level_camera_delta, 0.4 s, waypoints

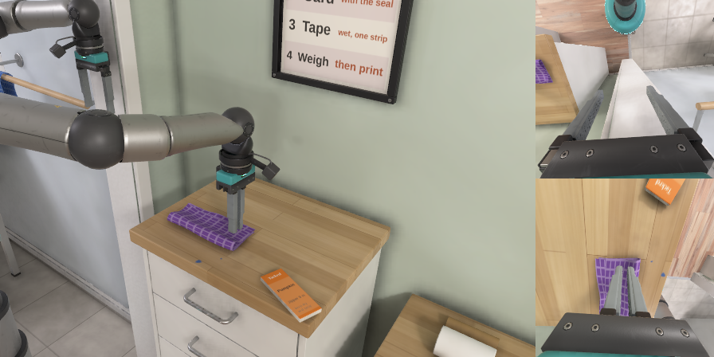R -55 550 795, -2 100 -3, -57 -4 -82, 9. L -425 396 1098, 0 100 0, -82 0 58, 80. Camera 1617, 1 48 88, 100 -3 0

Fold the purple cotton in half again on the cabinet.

R526510530485500502522 L500500501
